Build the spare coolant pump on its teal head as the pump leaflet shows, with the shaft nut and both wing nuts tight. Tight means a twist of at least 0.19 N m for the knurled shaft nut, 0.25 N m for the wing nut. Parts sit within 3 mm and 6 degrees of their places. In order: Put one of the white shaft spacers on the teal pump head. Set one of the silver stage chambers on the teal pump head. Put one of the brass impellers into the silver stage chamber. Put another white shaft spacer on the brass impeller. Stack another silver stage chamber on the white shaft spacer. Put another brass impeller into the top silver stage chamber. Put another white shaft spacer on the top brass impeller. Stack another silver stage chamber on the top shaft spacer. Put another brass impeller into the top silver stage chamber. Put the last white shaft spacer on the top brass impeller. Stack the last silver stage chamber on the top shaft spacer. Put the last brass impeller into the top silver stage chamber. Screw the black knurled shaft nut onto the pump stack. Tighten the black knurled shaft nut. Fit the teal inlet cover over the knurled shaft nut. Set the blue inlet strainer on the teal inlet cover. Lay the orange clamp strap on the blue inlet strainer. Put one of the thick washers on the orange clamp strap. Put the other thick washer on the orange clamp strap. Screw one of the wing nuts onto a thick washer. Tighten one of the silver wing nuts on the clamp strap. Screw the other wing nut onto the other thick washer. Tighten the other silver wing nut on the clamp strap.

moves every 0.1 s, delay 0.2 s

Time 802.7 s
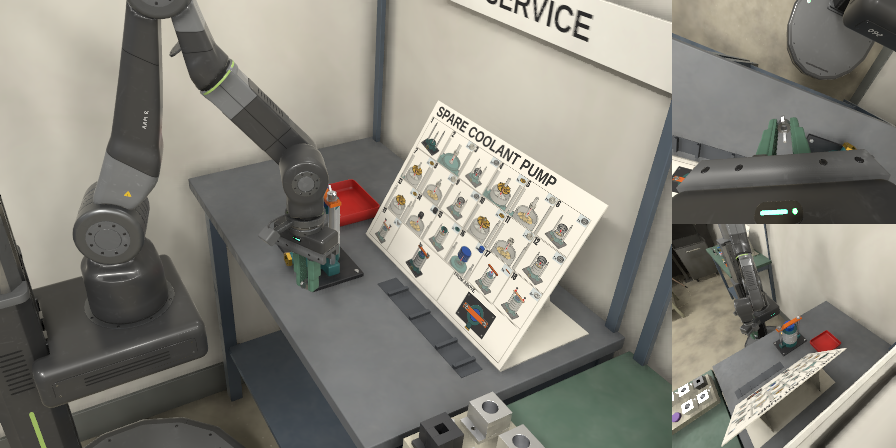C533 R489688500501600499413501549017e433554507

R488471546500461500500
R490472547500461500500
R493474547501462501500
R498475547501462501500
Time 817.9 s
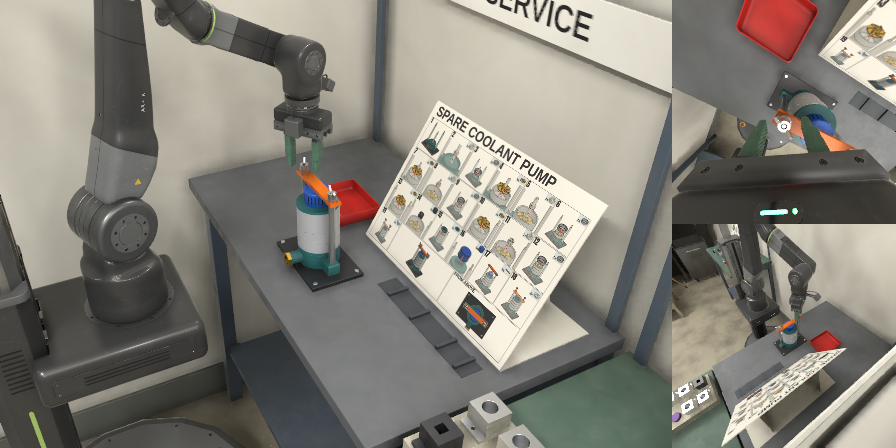C533 R488665562500600500590500457048e425554521

R500499499500453500500
R500499499500449500500
R500500500500449500500
R500500500500449500500
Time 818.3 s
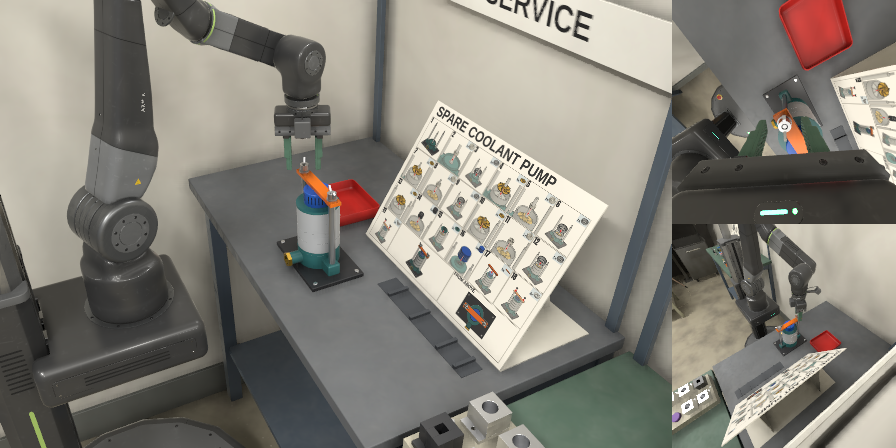C533 R488665562500600500597500523048e425554521

R500500499500449500500
R499499499500449500500
R499499499500449500500
R499500500500449500500
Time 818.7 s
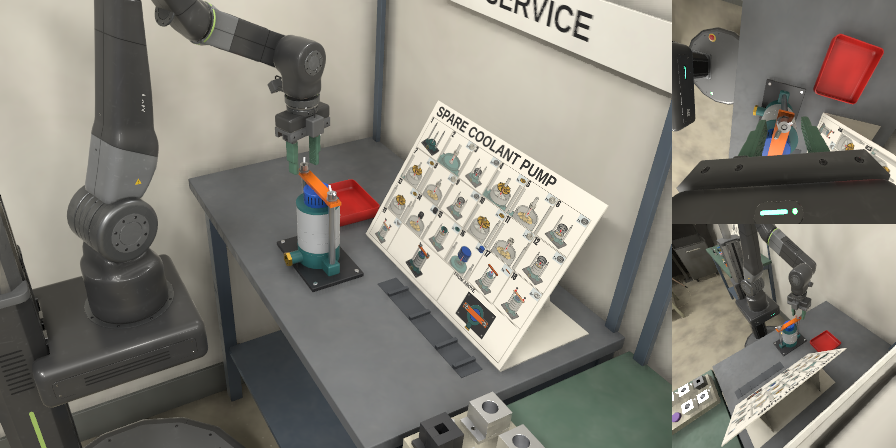C533 R488665562500600500554500584048e425554521

R500500500500449500500
R500500499500449500500
R500500499500449500500
R499500499500448500500
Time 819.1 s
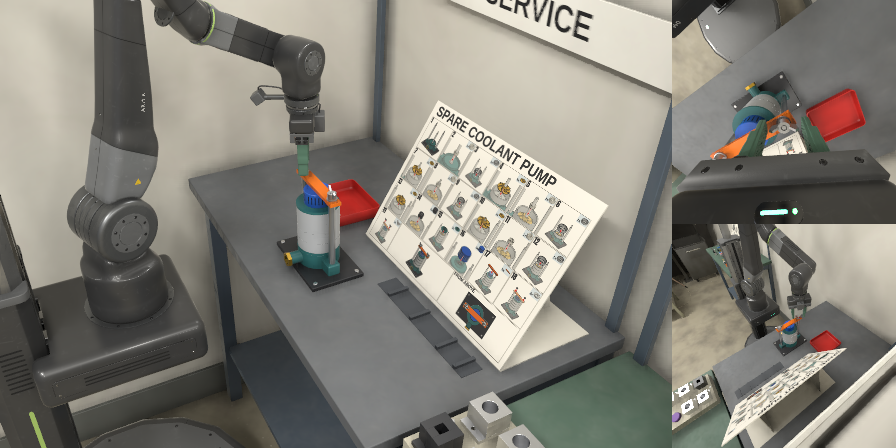C533 R488666562500600500481500598048e425554521

R499499500500448500500
R500499500500449500500
R500499500500449500500
R499500499500449500500
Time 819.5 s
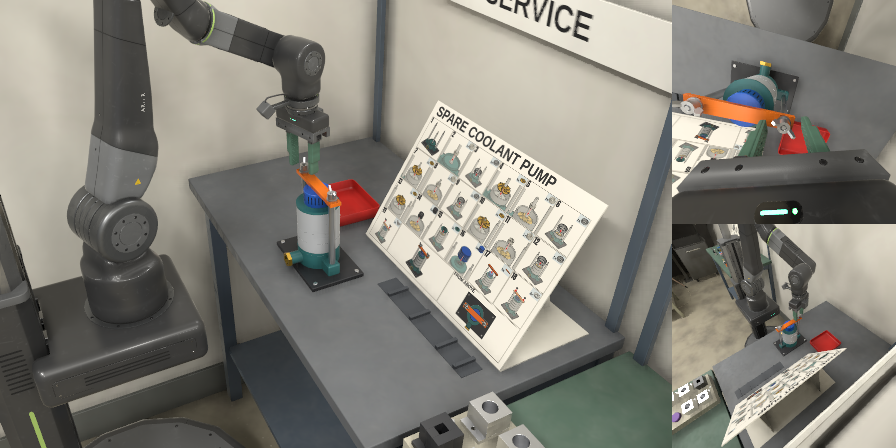C533 R488665562500600500417500556048e425554521

R499499499500450500500
R500499499500457500500
R500500500500466500500
R500500500500481500500
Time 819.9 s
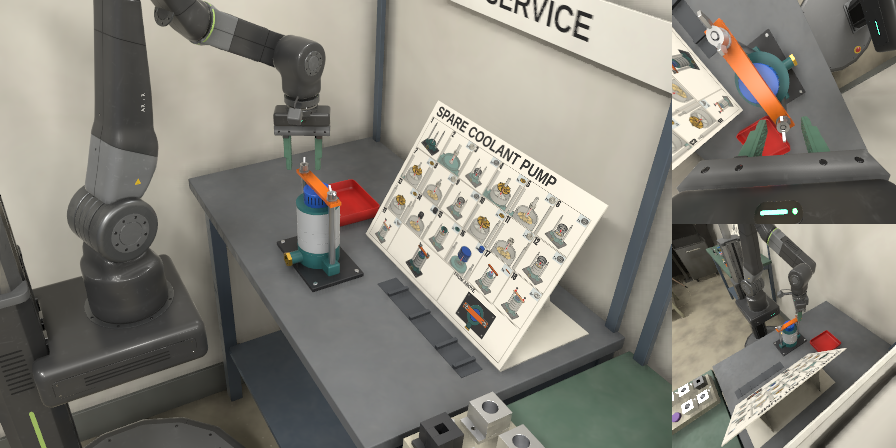C533 R488665562500600500401500488048e425554521

hold
R499499499500499500500
hold
hold
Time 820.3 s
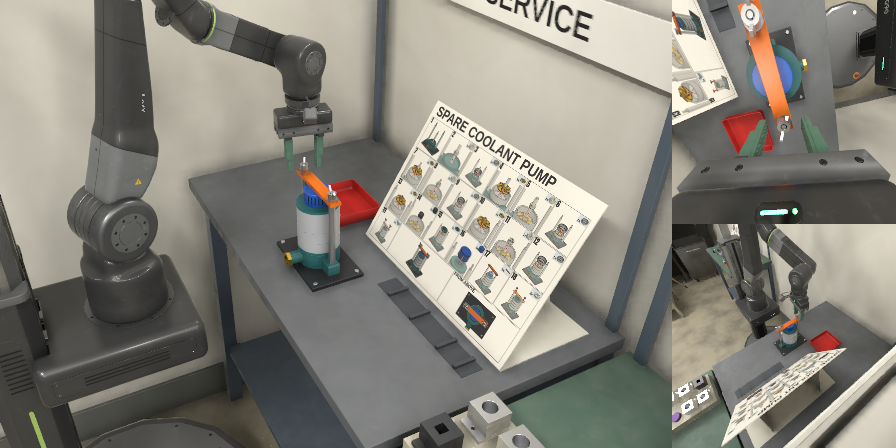C533 R488665562500600500404500471048e425554521

R500500499500500500460
R500500499500500500460
R500500500500501499460
R499499500500501499464
R499499499500500500500
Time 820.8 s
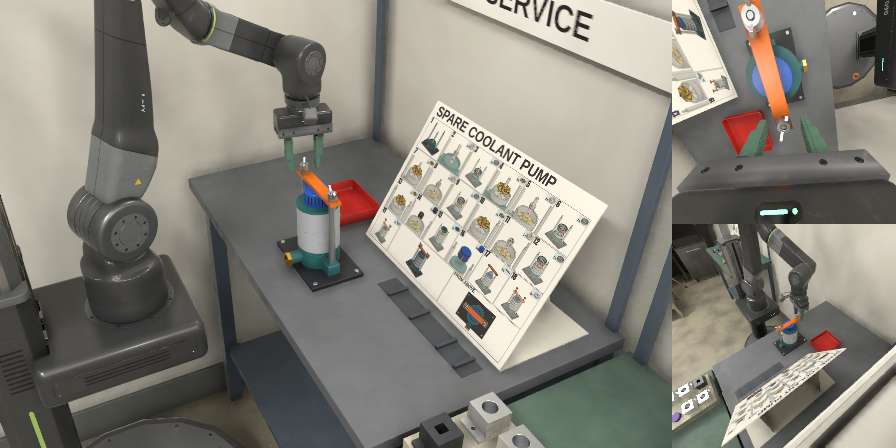C533 R488666562500600500404500471026e425554521

hold
R499499499500502500500
R499499499500513500500
R499499499500527500500
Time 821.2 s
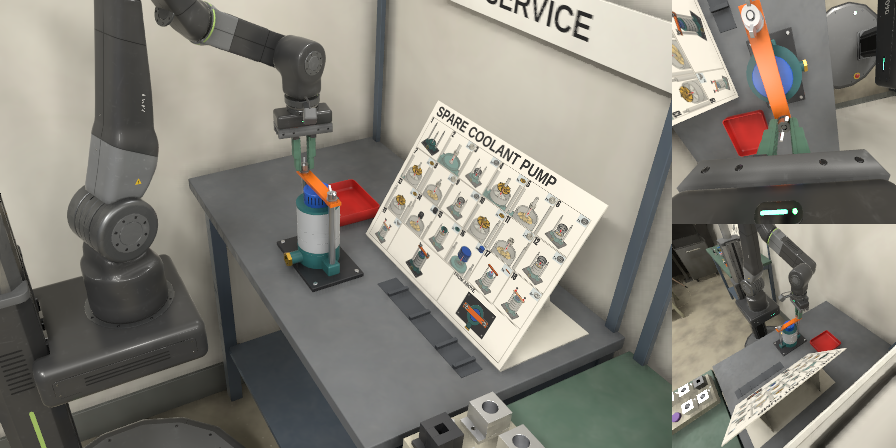C533 R488666562500600500404500472016e425554521

R499499499500540500500
R499499500500547500500
R499499500500550500500
R499499500500551500500
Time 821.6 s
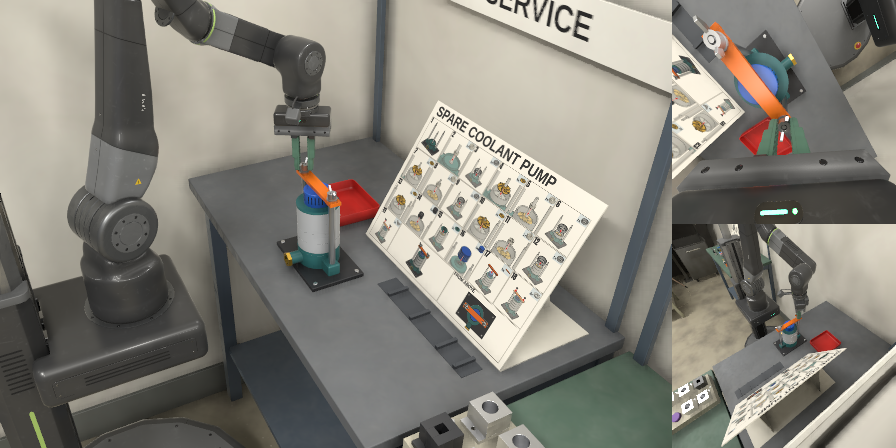C533 R488666562500600500403500526016e425554521

R499499500500552500500
R499499499500552500500
R499499499501551500500
R499499499501551500500
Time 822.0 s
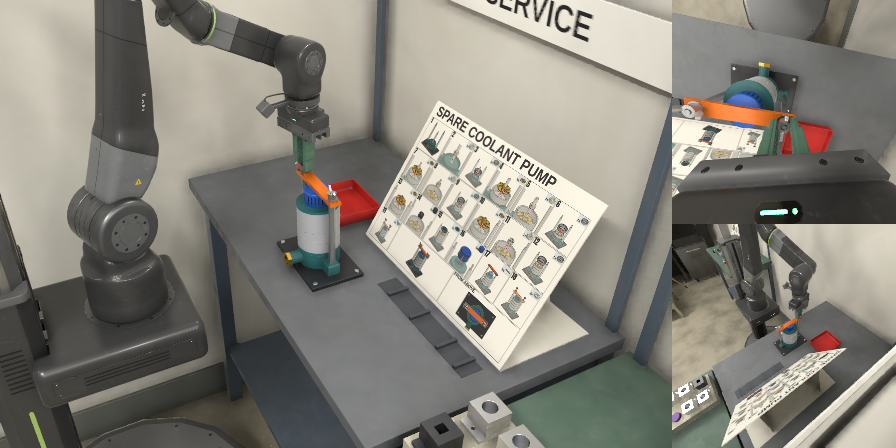C533 R489666562500600500449500586016e425554521

R499499499500551500500
R499499499500551500500
R499499499500552500500
R499499499500552500500
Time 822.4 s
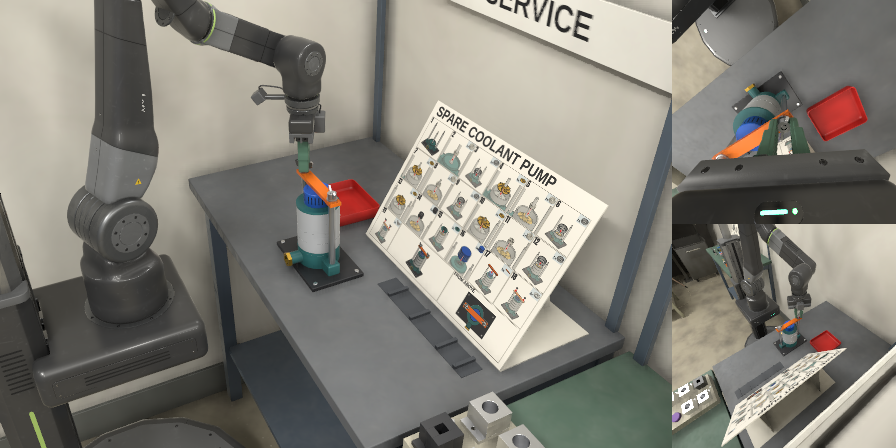C533 R488666562500600500523500597016e425554521

R499499499500551500500
R499499499500551500500
R499499499500551500500
R499499499500551500500
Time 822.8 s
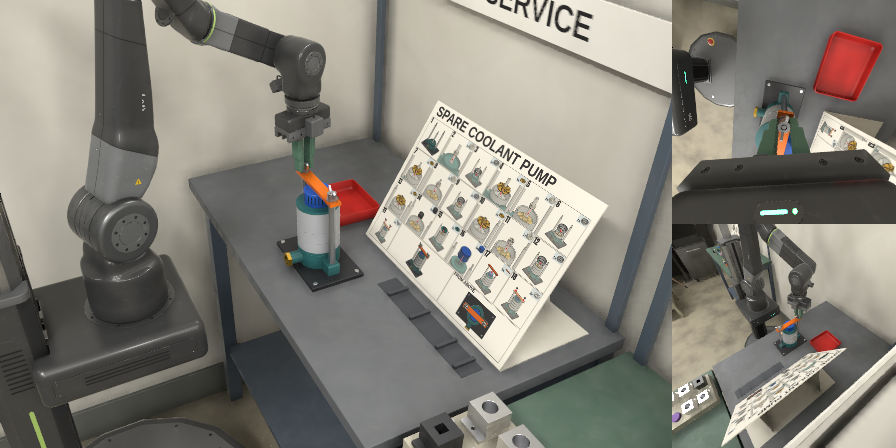C533 R488666562500600500584500554016e425554521

R499498499500552500500
R499498499500550500500
R499498499500543500500
R499498499500534500500
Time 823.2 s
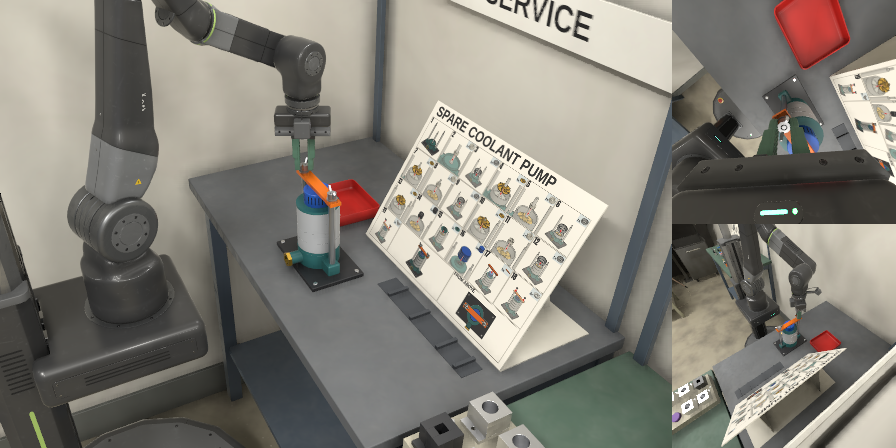C533 R488666562500600500598500480016e425554521

R499498499500520500500
hold
hold
hold
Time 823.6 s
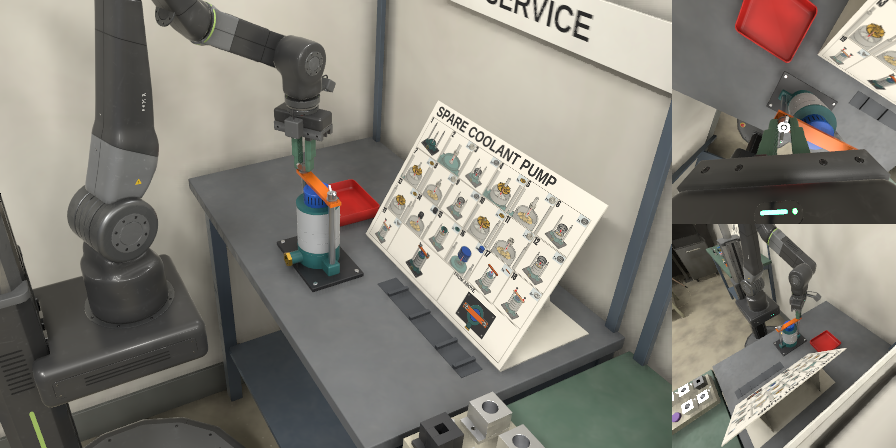C533 R488666562500600500586500450016e425554521

R499498499500500500532
hold
hold
hold
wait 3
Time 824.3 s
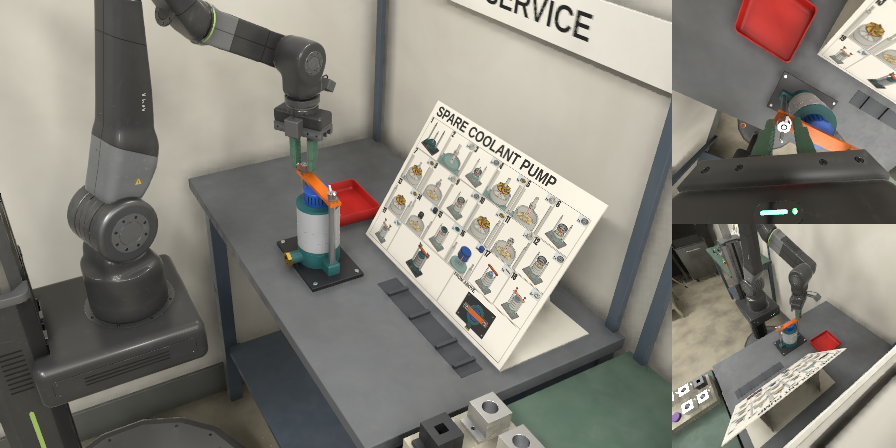C533 R488665562500600500586500450047e425554521

hold
R499500499500493500500
R499500499500480500500
R499500499500466500500
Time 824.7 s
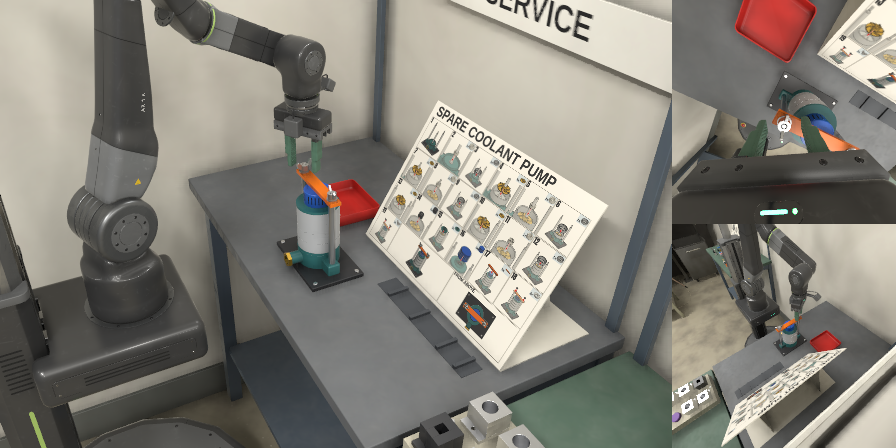C533 R488665562500600500588500453048e425554521

R500500500500454500500
R500499500500447500500
R500499500500445500500
R499499499500445500500
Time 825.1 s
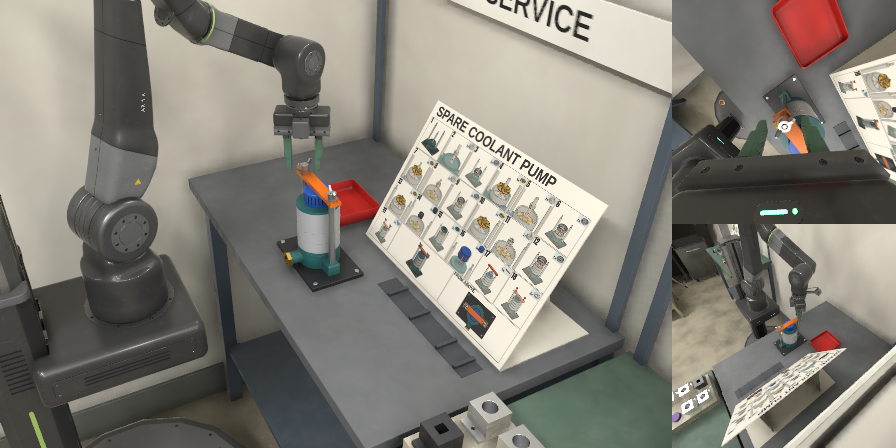C533 R488665562500600500599500515048e425554521

R499499499500445500500
R499499499500445500500
R500500500500445500500
R500500500500445500500
